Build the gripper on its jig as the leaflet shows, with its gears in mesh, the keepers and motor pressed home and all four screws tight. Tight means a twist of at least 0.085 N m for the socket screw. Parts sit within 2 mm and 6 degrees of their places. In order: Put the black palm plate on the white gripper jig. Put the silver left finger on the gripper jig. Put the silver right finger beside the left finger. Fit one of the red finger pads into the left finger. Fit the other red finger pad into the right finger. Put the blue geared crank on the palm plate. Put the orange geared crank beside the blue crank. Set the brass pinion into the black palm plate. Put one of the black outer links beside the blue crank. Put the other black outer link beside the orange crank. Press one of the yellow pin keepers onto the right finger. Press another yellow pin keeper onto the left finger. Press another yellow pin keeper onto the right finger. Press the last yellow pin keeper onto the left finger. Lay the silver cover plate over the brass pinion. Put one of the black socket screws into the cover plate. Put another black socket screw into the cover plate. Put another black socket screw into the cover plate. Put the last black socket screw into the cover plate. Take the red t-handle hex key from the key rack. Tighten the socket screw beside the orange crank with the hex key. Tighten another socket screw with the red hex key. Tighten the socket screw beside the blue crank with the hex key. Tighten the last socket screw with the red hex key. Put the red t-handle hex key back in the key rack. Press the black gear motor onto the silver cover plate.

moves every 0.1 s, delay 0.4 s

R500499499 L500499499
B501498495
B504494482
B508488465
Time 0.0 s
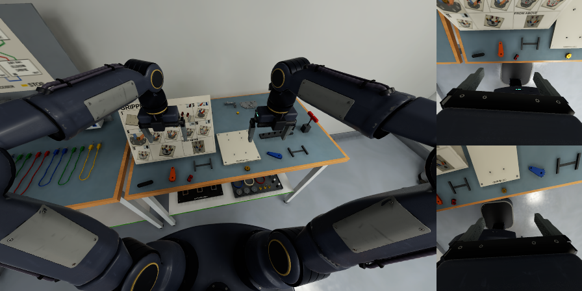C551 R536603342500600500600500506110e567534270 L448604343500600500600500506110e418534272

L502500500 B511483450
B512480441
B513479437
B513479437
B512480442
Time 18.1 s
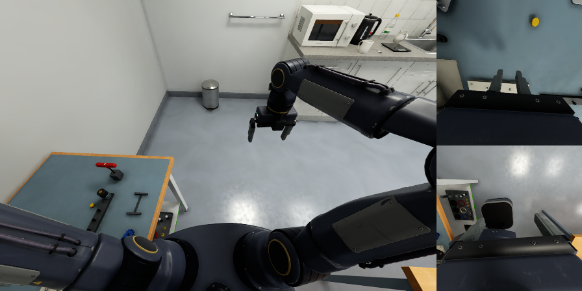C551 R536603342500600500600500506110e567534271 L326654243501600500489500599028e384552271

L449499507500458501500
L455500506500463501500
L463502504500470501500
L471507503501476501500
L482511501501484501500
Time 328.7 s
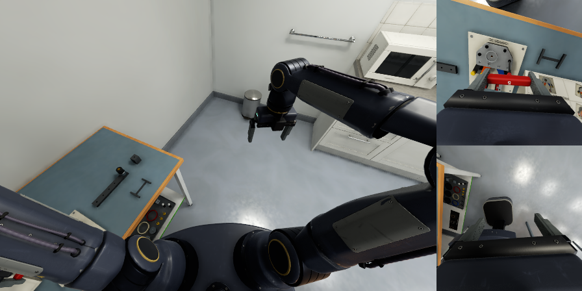C551 R536603342500600500600500506110e567534271 L340660259500600501472501404083e394545273

L501501499500500500500
hold
hold
L501500499500523500500
L501500499500546499500
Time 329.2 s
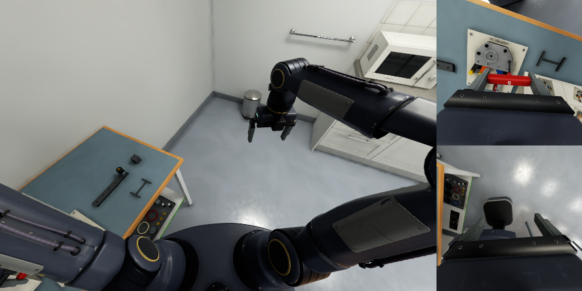C551 R536603342500600500600500506110e567534271 L340661259500600501474500404083e392546274

L501500499500555499500
L501500499500554500500
L501500499500554500500
L501500499500554499500
L501500499500555499500
L501500499501554499500
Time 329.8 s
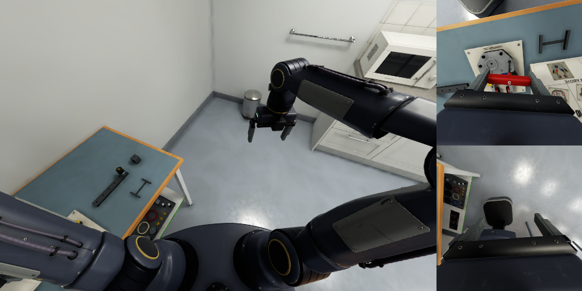C551 R536603342500600500600500506110e567534271 L340661259500600500421500439083e392545269

L501500499501554499500
L501500499500554500500
L501500500500555500500
L500500500500555499500
L500500500500555499500
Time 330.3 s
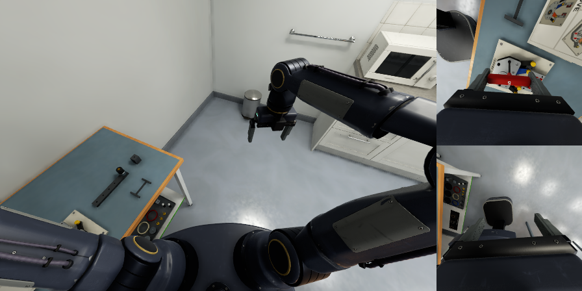C551 R536603342500600500600500506110e567534271 L340661259500600500407500535083e392544264

L501500500500555500500
L501500500501555500500
L501500500501554499500
L501500500500555499500
L502500500500555500500
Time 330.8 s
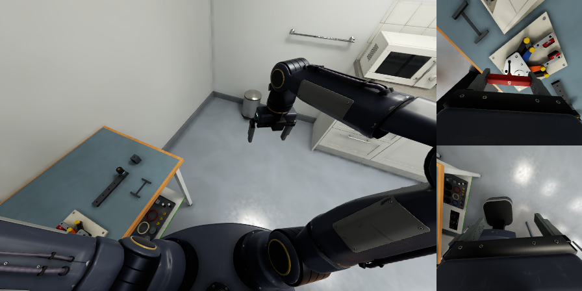C551 R536603342500600500600500506110e567534271 L340661259500600499483501598083e392544260

L502500500501555500500
L501500500500554499500
L501500500500555499500
L502500499500555499500
L502500499501555500500
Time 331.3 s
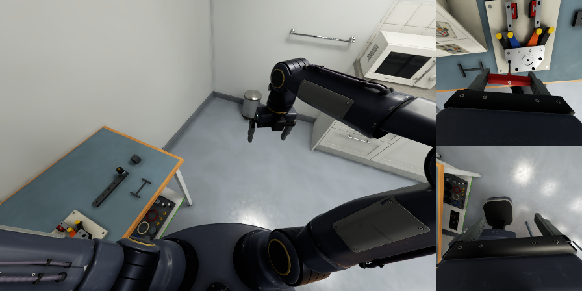C551 R536603342500600500600500506110e567534271 L340661259499600499575501566083e392543256

L502500499500553499500
L502500499500546499500e499501491
L502500499500538499500
L502500499500529499500
L502500499500520499500
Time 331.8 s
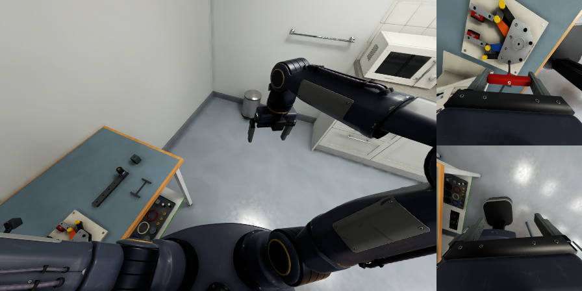C551 R536603342500600500600500506110e567534271 L340661259499600500595501470083e392543253

L502500499500511499500
hold
hold
L502500499500508500500
L501500499500515500500
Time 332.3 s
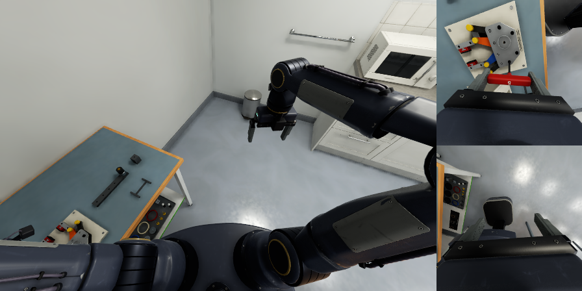C551 R536603342500600500600500506110e567534271 L340661259499600500565501424083e392543251

L501500499500511500500
hold
hold
L501499499499495500500
L501497500499490500500
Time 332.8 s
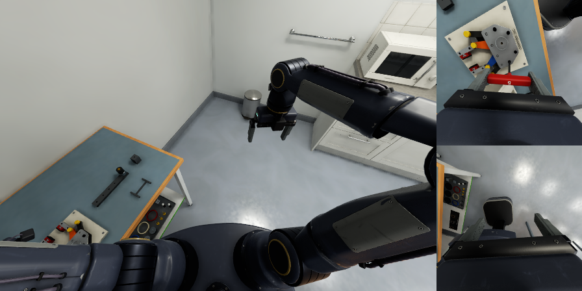C551 R536603342500600500600500506110e567534271 L340661259499600500553501415083e391544250

L501487499500491500500
L502478499500492500500
L503480501500479500500
L505489504500462499500
L505495504500452500500
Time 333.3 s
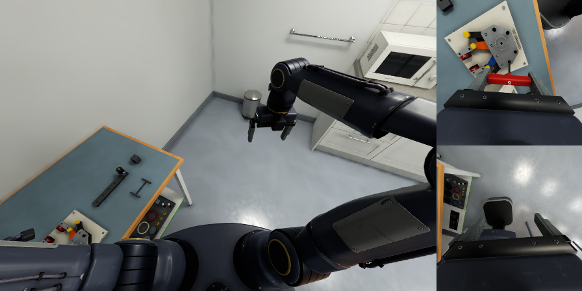C551 R536603342500600500600500506110e567534271 L341661259499600500560500420083e393543251

L506497505500448500500
L506497505501446500500
L506497505501446500500
L506498505500445500500
L506498504500446500500
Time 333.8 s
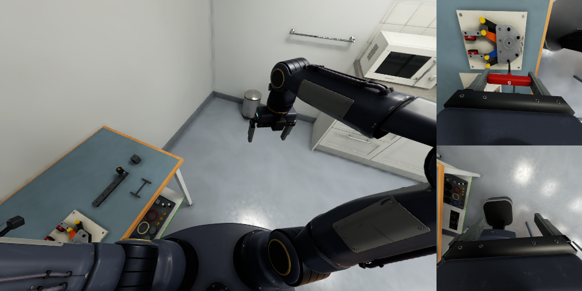C551 R536603342500600500600500506110e567534271 L342654261500600499595500468083e398540252

L506498504500446500500
L507498505500446500500
L507498505500446500500
L506497505500446500500
L506497505500445500500
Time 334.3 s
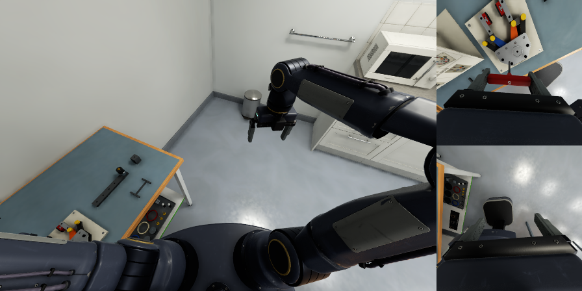C551 R536603342500600500600500506110e567534271 L345653264500600500577500564083e400538254

L506497504500445500500
L506498504500444500500
L506498505500445500500
L507498505500445501500
L507498504500446501500
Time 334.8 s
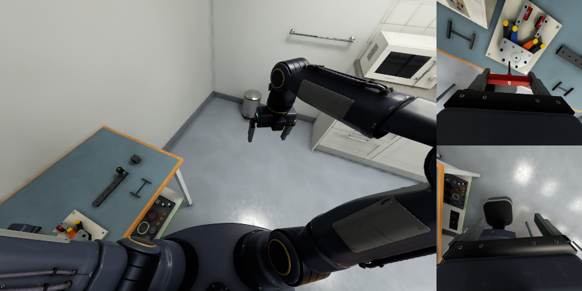C551 R536603342500600500600500506110e567534271 L348652267500600499486501599083e402537254

L506497505500445500500
L505497505500445500500
L506498505500445501500
L507498504500446501500
L506498504500446500500
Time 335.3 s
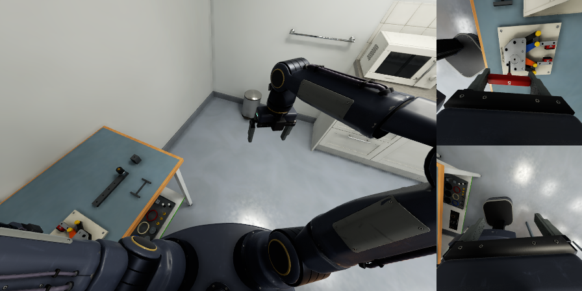C551 R536603342500600500600500506110e567534271 L351651270500600499408500540083e404536255

L505498504500449500500
L504498503500466500500
L502498500500484500500
L501499499500492500500
L501499499500494500500
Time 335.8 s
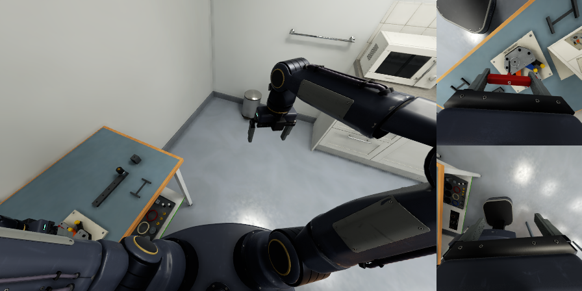C551 R536603342500600500600500506110e567534271 L354650272500600499419500442083e406536254

L501500499500494500500
L501499500500494500500
L501499500500494500500
L501499499500494501500
L501500499500494500500
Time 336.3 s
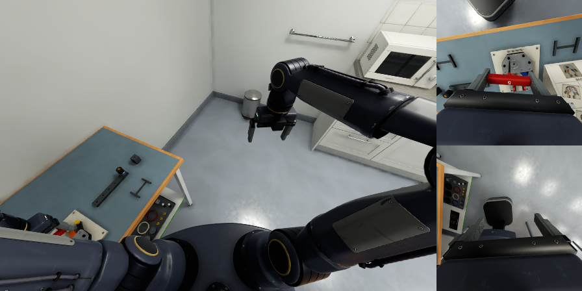C551 R536603342500600500600500506110e567534271 L355650273501600499438500422083e406535254

L501499499500494500500
L500499499500494500500
L501500500500494500500
L502501500500494500500e501500509
L502500499500494500500e503499515
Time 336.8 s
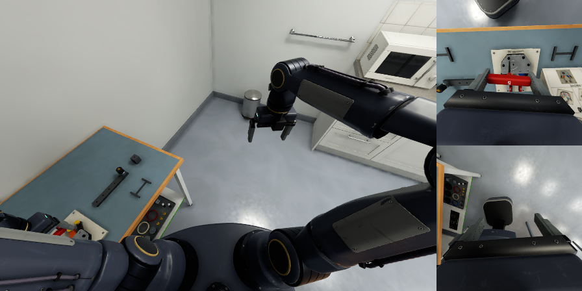C551 R536603342500600500600500506110e567534271 L355650273501600499448500415083e406535254

L500498500500494500500e505499517
L500498499500493500500e504500515
L500499499500494501500e504500512
L501500499500491501500e504500516
L501500499500482500500e506503532
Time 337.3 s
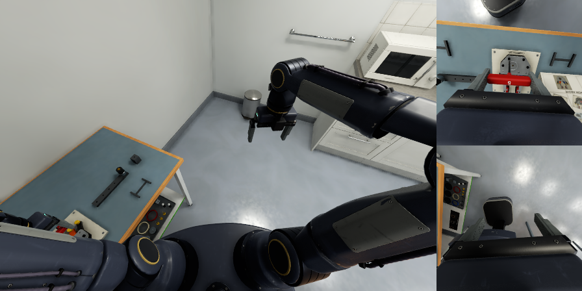C551 R536603342500600500600500506110e567534271 L356651273501600499456500410083e407535257

L501500499499474500500e509507548
L500500500500477500500e508510549
L500502499500494500500e503509531
L500504498500509500500e499506515
L501504498500513500500e498504508
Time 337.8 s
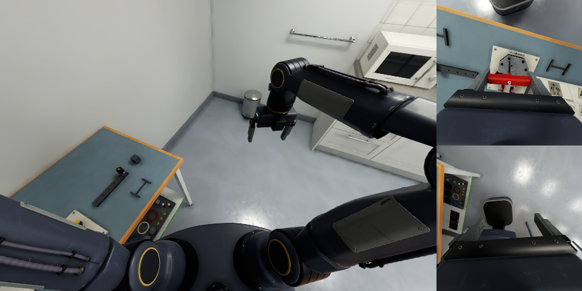C551 R536603342500600500600500506110e567534271 L356651273501600499480499402083e411537274

L501502499500511500500e499503507
hold
L500500499
hold
hold
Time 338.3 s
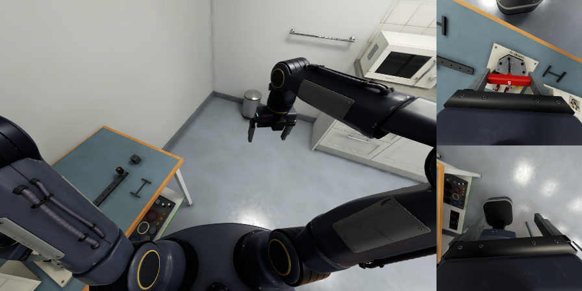C551 R536603342500600500600500506110e567534271 L356652273501600499481499402083e411540284

hold
hold
L501499499
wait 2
L501508499501501501500
L502516499502501501500
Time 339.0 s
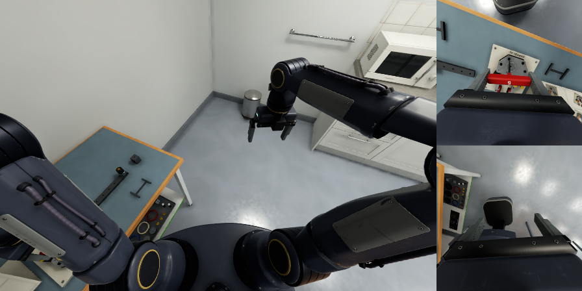C551 R536603342500600500600500506110e567534271 L355653273501600499478499402083e411540284

L502516498
L501510498
L501508499
L500506499
L501503499
hold
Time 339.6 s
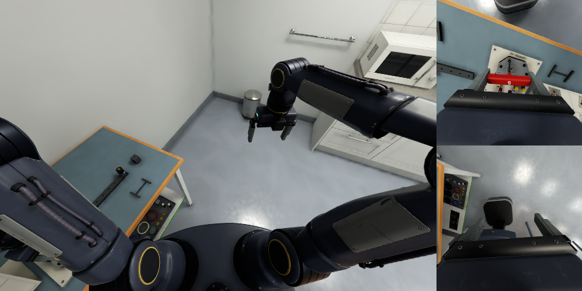C551 R536603342500600500600500506110e567534271 L356659273500600500477500403083e407542284

hold
L501500499500525500500
L501499499500549499500
L501499498501558499500
L501499498501559499500
L501499499500558500500
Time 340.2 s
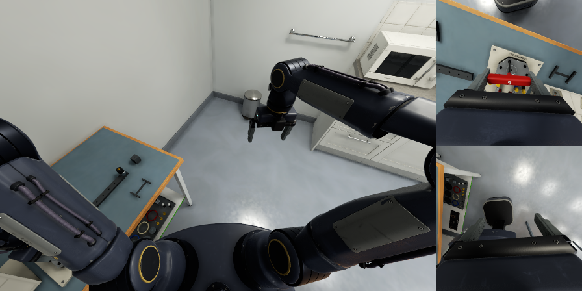C551 R536603342500600500600500506110e567534271 L356660273499600500473500404083e406542283

L501499499500559500500
L501499499500559499500
L501499499501559499500
L501499499501559500500
L501499499500558500500
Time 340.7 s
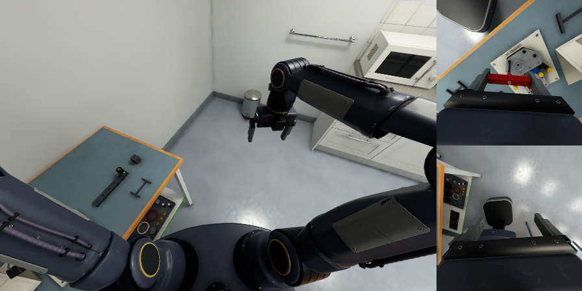C551 R536603342500600500600500506110e567534271 L356660273500600500402500480083e403539272

L501499500500558500500
L501499500500559499500
L501499500500558499500
L501499499500559500500
L502499499501558500500
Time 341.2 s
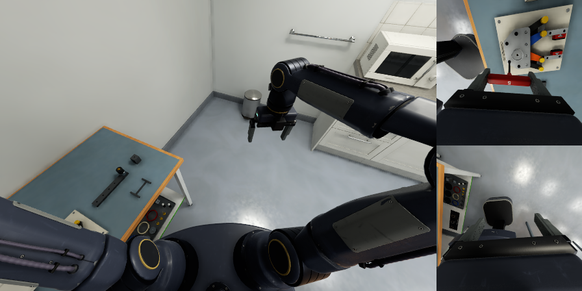C551 R536603342500600500600500506110e567534271 L356660273500600500439500579083e402539265

L502499499500558499500
L502499500500558499500
L502499500500560499500
L502499499500558500500
L502499499500558500500
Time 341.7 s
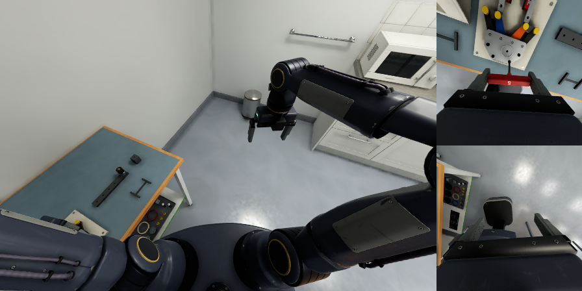C551 R536603342500600500600500506110e567534271 L355660273499600500542500591083e401538261

L502499499500559499500
L502499499500559499500
L502499499500559499500
L502498499500555500500
L502496499500535500500
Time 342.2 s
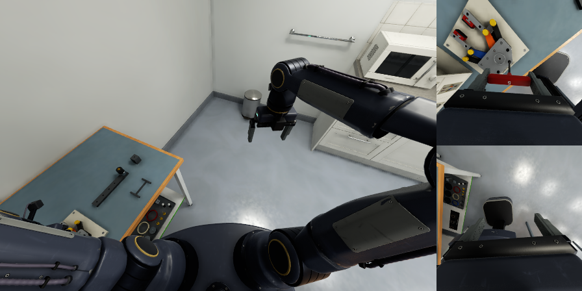C551 R536603342500600500600500506110e567534271 L356660273499600500600501502083e400538259

L501493499499508500500
L501493499499477499500
L500496499500453500500
L500498499500442500500
L501499500500442500500
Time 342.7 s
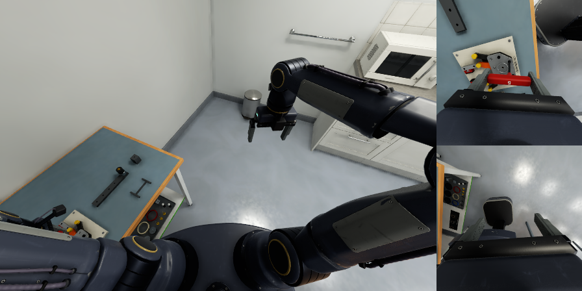C551 R536603342500600500600500506110e567534271 L356660273499600501567501426083e401538257

L501499500500442500500
L501499499500441500500
L500499499500440500500
L500499499500440499500
L500499499500440499500
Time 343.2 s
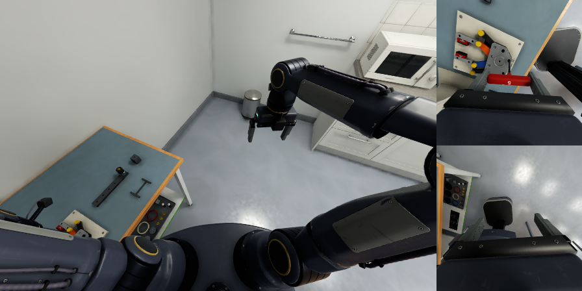C551 R536603342500600500600500506110e567534271 L356658274500600500600501507083e402538258

L500499499500440500500
L501499499500441500500
L501499499500441500500
L501499499500440500500
L501500499500440500500
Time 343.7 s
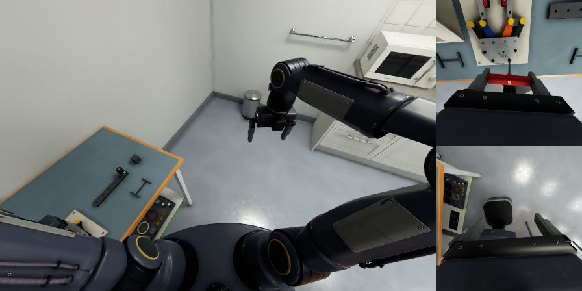C551 R536603342500600500600500506110e567534271 L356658273501600499537500593083e402538261

L501500499500441500500
L500499499500441500500
L501499499500442500500
L501499499500441500500
L501499499500440500500
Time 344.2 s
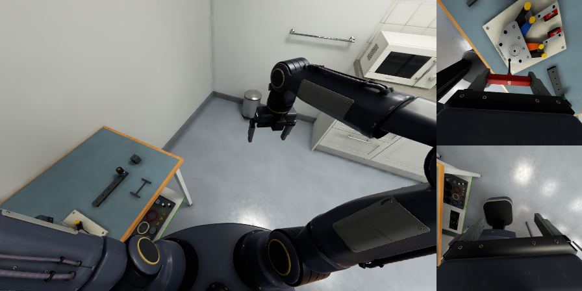C551 R536603342500600500600500506110e567534271 L356658273501600501432500574083e402538263

L501499499500440500500
L501499499500441500500
L501499499500443500500
L501500499500450500500
L501500499500457500500
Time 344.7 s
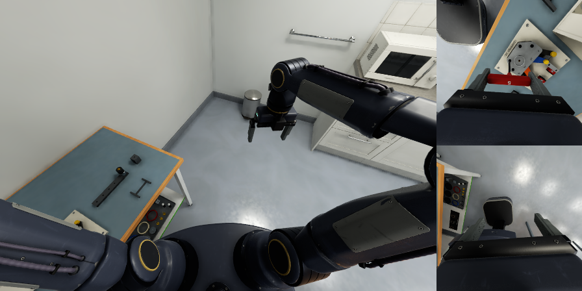C551 R536603342500600500600500506110e567534271 L356658273500600501404501472083e404538267

L500500500500470500500e502504518
L500501500500482500500
L500501499500491500500e501504514
L501502498
L501504499e498504510
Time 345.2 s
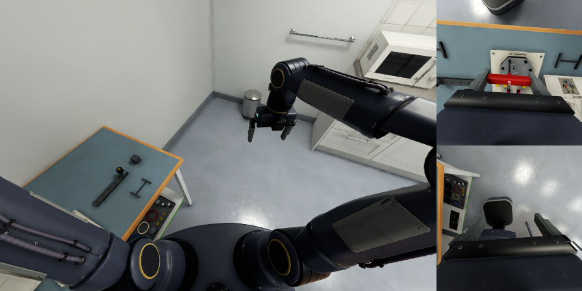C551 R536603342500600500600500506110e567534271 L356658273499600501466501406083e405539274

L500505499e497505510
L501503499
hold
hold
L501500499500525499500
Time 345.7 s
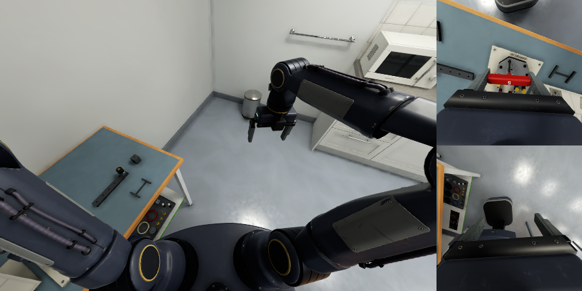C551 R536603342500600500600500506110e567534271 L356660273499600501477501403083e405541280

L501499499499549499500
L501499499500557499500
L501499498501559499500
L501499498501558500500
L501499499500559500500
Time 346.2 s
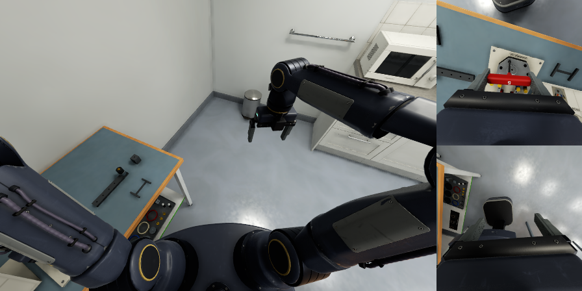C551 R536603342500600500600500506110e567534271 L356660273500600500454500411083e404540277

L501499499500560500500
L501499499500558499500
L501499499500559500500
L501499499500558500500
L501499499500558499500
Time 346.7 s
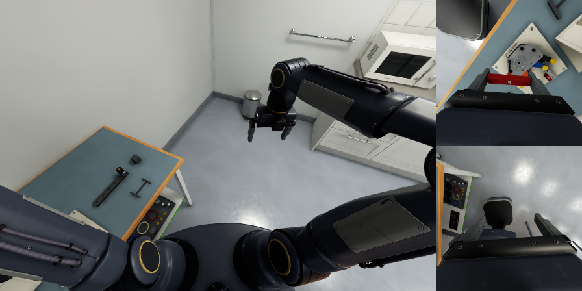C551 R536603342500600500600500506110e567534271 L356660273500600500400500502083e402539268

L501499500500559499500
L501499500500558500500
L502499499500558500500
L502499499500558500500
L501499499500559499500
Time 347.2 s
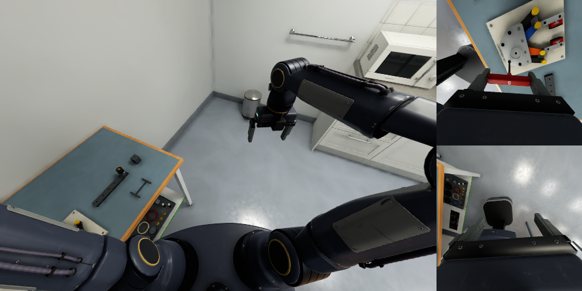C551 R536603342500600500600500506110e567534271 L355660273500600500458500591083e401539263

L501499500500559499500
L502499500500558499500
L502499499500559500500
L502499499500559500500
L502499499500559499500
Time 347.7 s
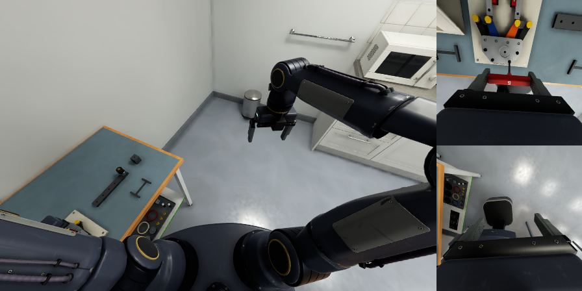C551 R536603342500600500600500506110e567534271 L355660273499600500562500579083e400539260

L502499499500558499500
L502499499500559499500
L502498499500556500500
L502496499500534500500
L501493499499509500500
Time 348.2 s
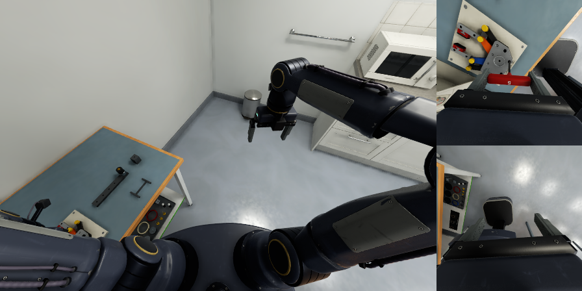C551 R536603342500600500600500506110e567534271 L356661273499600500598501480083e400539258

L501493499499477500500
L500496499500453500500
L500498499500443500500
L500499500500440500500
L501499500500441500500
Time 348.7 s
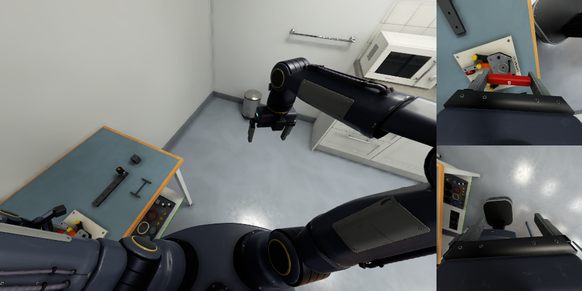C551 R536603342500600500600500506110e567534271 L356659273499600500571500430083e401538257

L501499499500440500500
L501499498500440500500
L500499499500441500500
L500499499500441500500
L501499499500440500500
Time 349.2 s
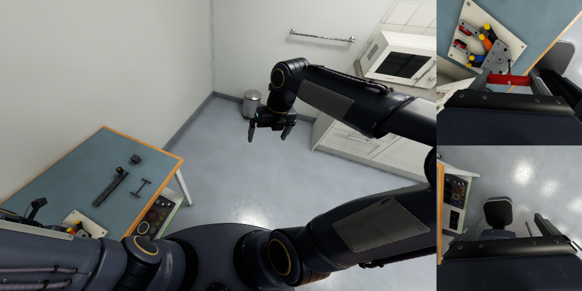C551 R536603342500600500600500506110e567534271 L356658273500600499596501529083e401538258

L501499499501440500500
L501500499501440500500
L500500499500442500500
L500499499500441500500
L501499499500441500500
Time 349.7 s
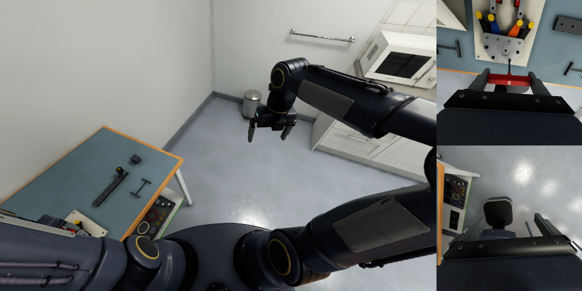C551 R536603342500600500600500506110e567534271 L356658273501600499515501599083e402538260

L501499499500441500500
L501499499500441500500
L501499499500441500500
L501499499500441500500
L501499499500440500500
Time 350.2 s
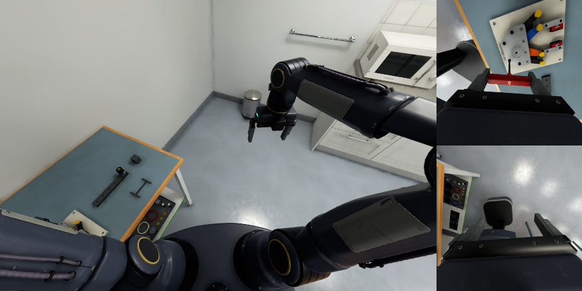C551 R536603342500600500600500506110e567534271 L356658273501600501418500557083e402538263

L501499500500440500500
L501499500500443500500
L501500499500449500500e502501508
L501500499500457500500
L500500499500469500500e502503516
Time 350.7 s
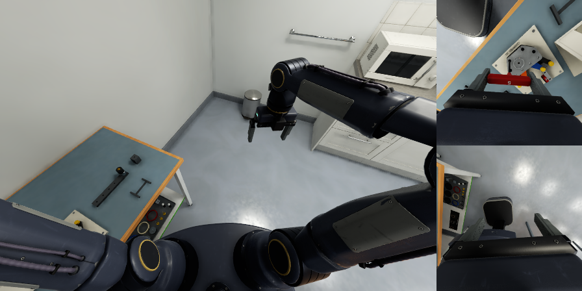C551 R536603342500600500600500506110e567534271 L356658273500600501413501451083e404538267

L500501499500482500500
L500501499500492500500e501503514
L501502499
L501504499
L501505499
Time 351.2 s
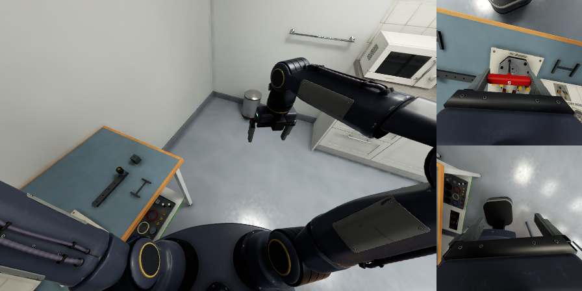C551 R536603342500600500600500506110e567534271 L356659273499600501473501404083e405539273

L501503499
L501501499500500500500
hold
hold
L501500499500524499500
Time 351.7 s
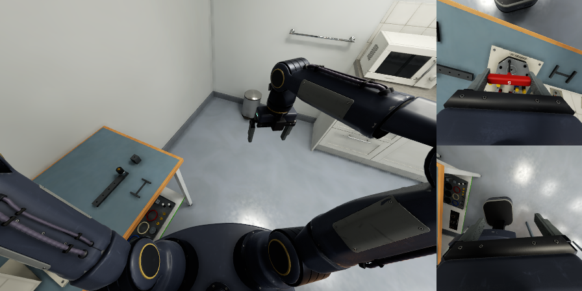C551 R536603342500600500600500506110e567534271 L356661273499600501477501403083e404540276

L501499499500549499500
L501499499500558499500
L501499499500559500500
L501499499500559500500
L501499499500560499500
L501499499500559499500
